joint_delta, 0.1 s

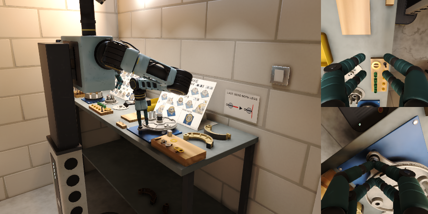R joints 66 26 -101 122 55 -88 40, 297 -40 73, 9 -5 -99, 50 87 0, 0, tips 18 -8 128, 19 6 128, -19 6 130, -19 -4 130. L joints 82 99 -89 140 -95 85 -137, 303 335 200, 0 0 -100, -100 -2 0, 32, tips 19 24 131, 19 -24 131, -19 -24 131, -19 23 131. Torso joints 812. Base. Camera -319 -1090 527, 55 79 -29, 82 -57 0

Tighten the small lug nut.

R490501505497497493539501t500511495i500480489m500476485r500525484 L500500500500501501500500t500501500i500500500m500499500r500501500 B500500500
